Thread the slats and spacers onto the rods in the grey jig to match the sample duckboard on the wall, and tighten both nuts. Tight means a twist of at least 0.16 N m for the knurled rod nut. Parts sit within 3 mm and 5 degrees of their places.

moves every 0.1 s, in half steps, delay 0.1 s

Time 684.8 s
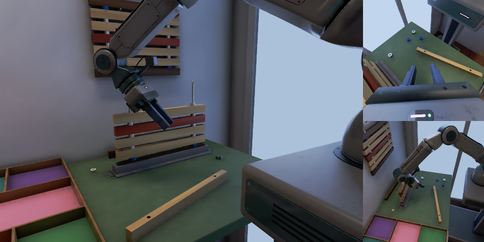C512 R486540409567574497496499400038e515449388

R405518481501430502500
R403520482500430500500
R403522488500430500500
R405524494501430502500
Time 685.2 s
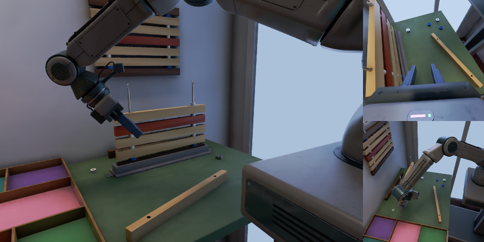C512 R462544405557574535553499415038e504457377

R414528505501430502500
R422532520501430502500
R430538536501428502500
R438542550501428502500e504504516
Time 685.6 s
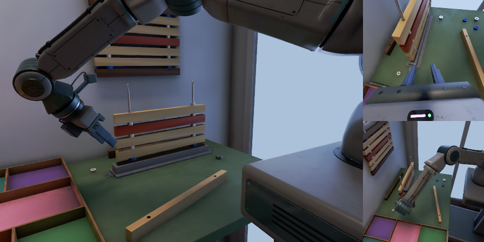C512 R444551408532574559589499454038e500461372

R445546562501430502500
R449550573498432501500
R456548570498436501500
R466540562499446503500
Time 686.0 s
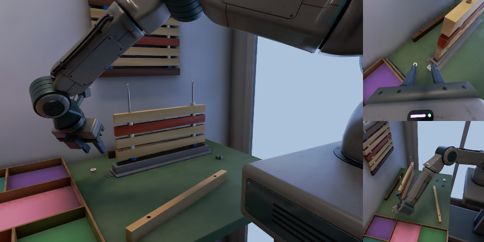C512 R433560420503574567600499497038e502463378

R479528545499460503500
R488518530501474502500
R496508517501488502500
R500502506
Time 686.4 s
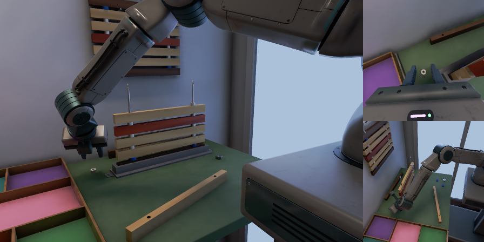C512 R429566429485574566597500523038e504464382

hold
hold
hold
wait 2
R498514501
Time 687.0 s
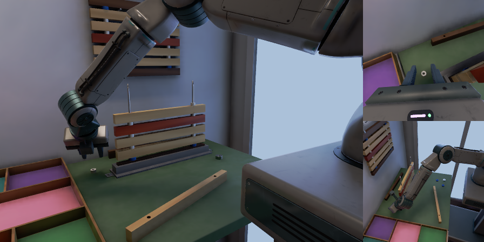C512 R429566429484574565597500524038e504464382

R496528500
R497534499
R500532500
R501528502
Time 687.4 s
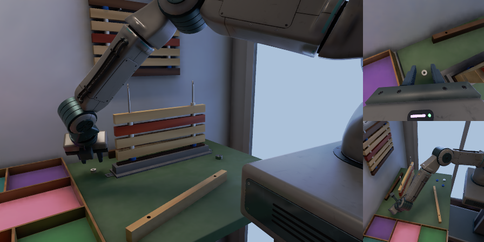C512 R428572429484574565597500523038e502469382

R501522502
R500516500
R502512499
R500508500
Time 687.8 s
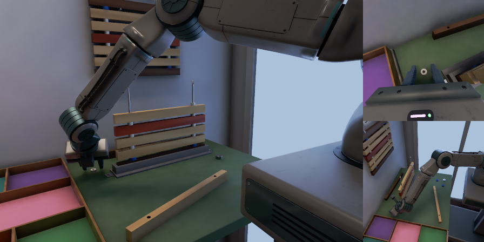C512 R428577429484574565597500523038e501472382

R500504500
hold
hold
hold
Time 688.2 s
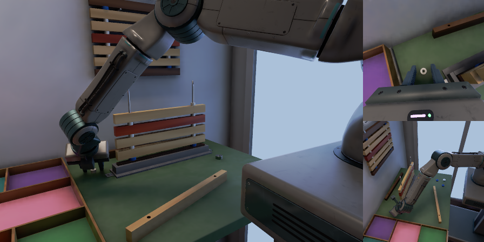C512 R428577429484574565597500523038e501472382

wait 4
R500500500500500500474
hold
hold
hold
R501488502
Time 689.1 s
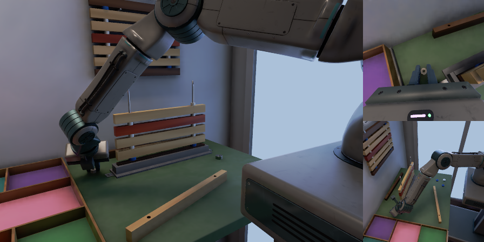C512 R428577429484574565597500523016e501473382

R501466502e511476506
R503438501500508500500e517462506
R504410500499518498500
R508400499499528498500
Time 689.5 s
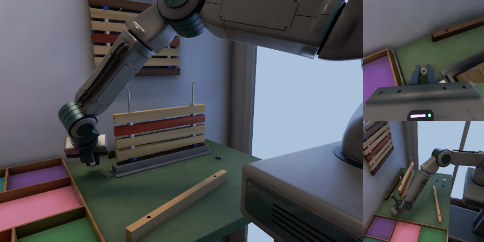C512 R428568429487574566598500520016e503465382

R513404499500534500500
R521410498500538500500
R530414499500538500500
R537416496500538500500
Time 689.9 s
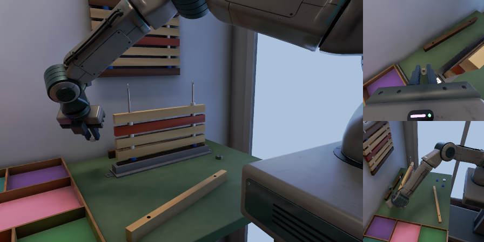C512 R433545429506574567600500491016e505457379

R542414497500540500500
R544414496499540498500
R544414498499540498500e515476499
R544414498502540499500e515478501
